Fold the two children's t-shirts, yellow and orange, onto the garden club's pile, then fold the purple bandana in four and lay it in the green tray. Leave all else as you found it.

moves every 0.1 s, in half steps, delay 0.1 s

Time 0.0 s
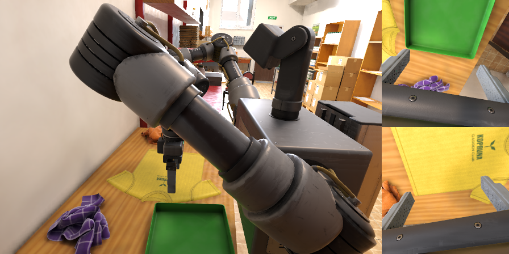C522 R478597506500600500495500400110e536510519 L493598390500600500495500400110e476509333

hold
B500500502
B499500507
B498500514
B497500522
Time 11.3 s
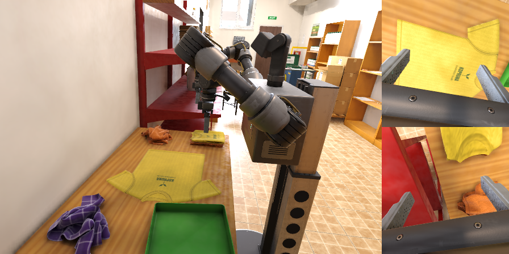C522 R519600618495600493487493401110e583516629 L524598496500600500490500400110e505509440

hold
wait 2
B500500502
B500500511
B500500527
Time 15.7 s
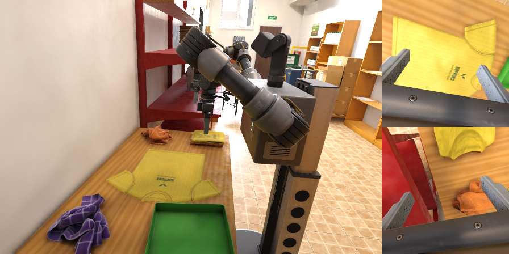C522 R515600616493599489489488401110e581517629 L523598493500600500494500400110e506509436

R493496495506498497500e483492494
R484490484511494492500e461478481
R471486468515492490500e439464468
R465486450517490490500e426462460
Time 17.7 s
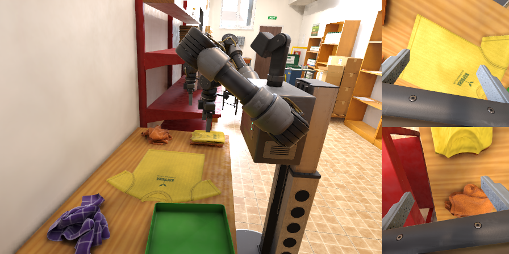C522 R507597604503600504499504400110e562508618 L524597504498599516512517402110e506510437

L519462604552446481500e495504497
L523448610556442470500e498504498
L526434612559438461500e494506497
L527420607562438451500e495506497
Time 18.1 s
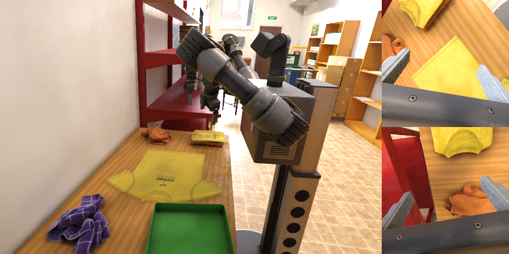C522 R507597604503600504499504400110e562508618 L528591524499588547547542422110e506510437

L528408601564438440500e495506497
L527396591565442432500e495506497
L523386580564446426500e494508497
L519382566562452421500e494508499
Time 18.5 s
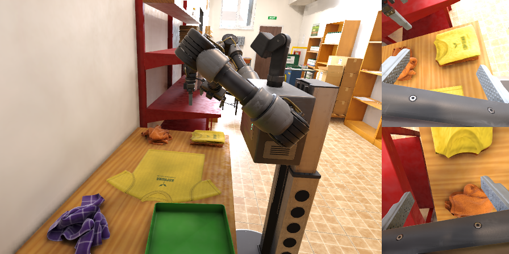C522 R507597604503600504499504400110e562508618 L533574544501562579587539469110e505511437

L513382553559460417500e494508499
L510384539555466416500e494508499
L504390528551472418500e494508499
L500398516548478423500e496508499
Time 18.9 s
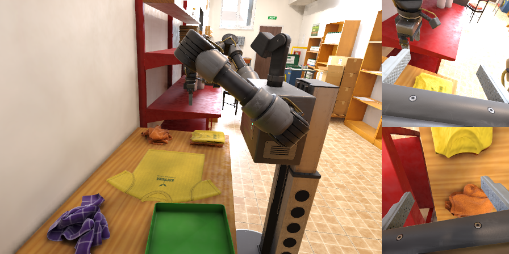C522 R507597604503600504499504400110e562508618 L536551555499527596600491504110e505511437

L495412509543484431500e496506499
L492426501536488440500e496506499
L492442499530492451500e494506501
L494456497523496464500e496506501
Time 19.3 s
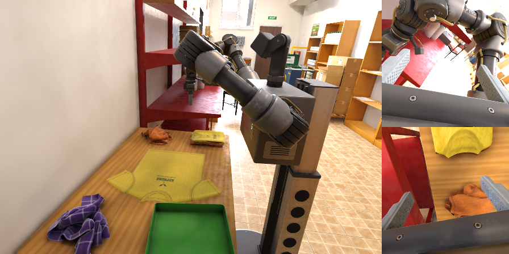C522 R507597604503600504499504400110e562508618 L535534557493501600583445506110e504512436

L496472499515498478500
L498486498509498489500
hold
hold
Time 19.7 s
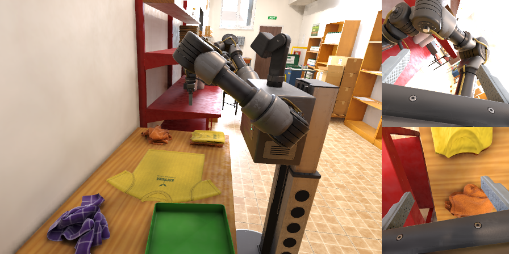C522 R507597604503600504499504400110e562508618 L534528557490491599572430501110e504513437

hold
hold
L488508500496498499500
L460530500489496491500
L417560496479490483500
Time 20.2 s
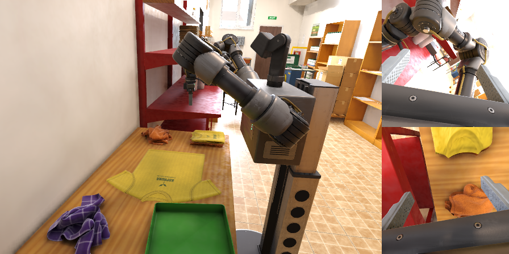C522 R507597604503600504499504400110e562508618 L534528557490491599571430501110e504513437

L369594486468480470500
L325628464455470456500
L294660428448458443500e478522445
L275692380443442427500e477528437
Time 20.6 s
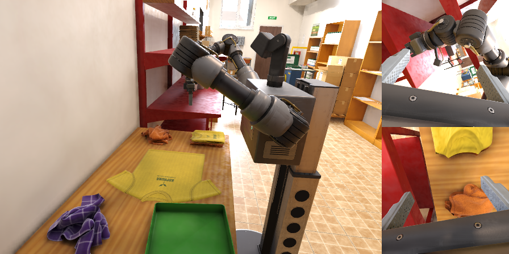C522 R507597604503600504499504400110e562508618 L511545555479514597556421523110e500517430

L278710327442426415500e478532432
L301716275443412407500e480538430
L342704237446400405500e482538432
L391684214448390406500e485540435
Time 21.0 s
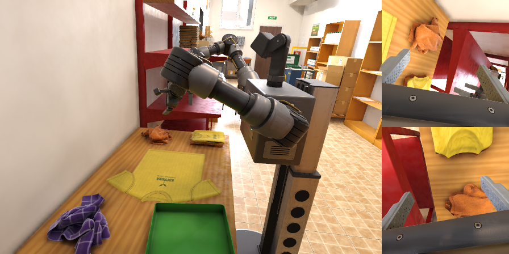C522 R507597604503600504499504400110e562508618 L469584524462563568489425565110e495524417

L443652221454388416500e490536443
L487618245459392425500e493534450
L514586286463404439500e496528458
L526554341472424456500e498522470
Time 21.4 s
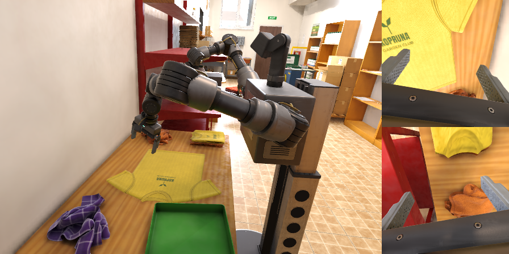C522 R507597604503600504499504400110e562508618 L454616470480596519413474542110e493532403

L524532396480448471500
L515514447488472484500
L506502483
hold
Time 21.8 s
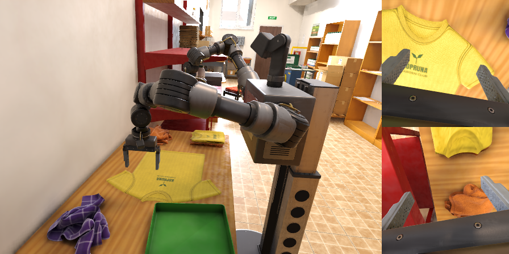C522 R507597604503600504499504400110e562508618 L459624447500600501400500506110e492536398

hold
hold
hold
B500500507
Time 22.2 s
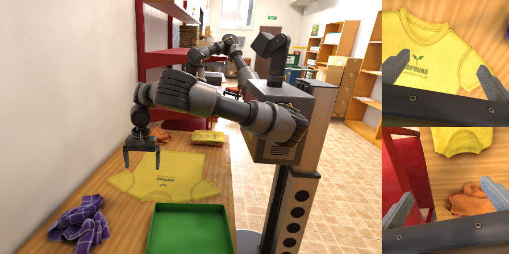C522 R507597604503600504499504400110e562508618 L459624447500600500400500506110e492536399

B500500520
R500500498 L500500498 B500500535
B500500547
R497498494 B500500558
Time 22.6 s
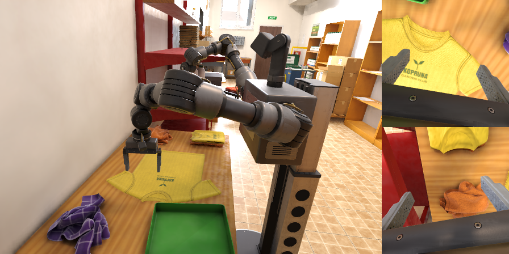C522 R501597599503600504504504400110e555508616 L461624439500600500400500501110e497536393

L501500496 B500500567
B500500573
R500500498 B500500575
B500500575
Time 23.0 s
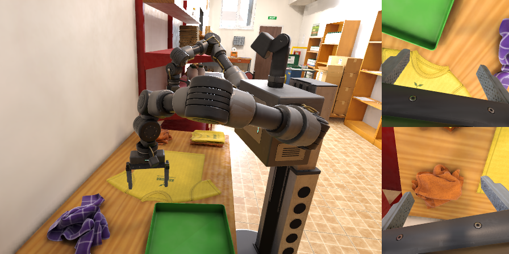C522 R480597577502600504523504403110e530508604 L472624413500600500402500481110e516536374

B500500572
B500500566
B500500557
R503500504 B500500546
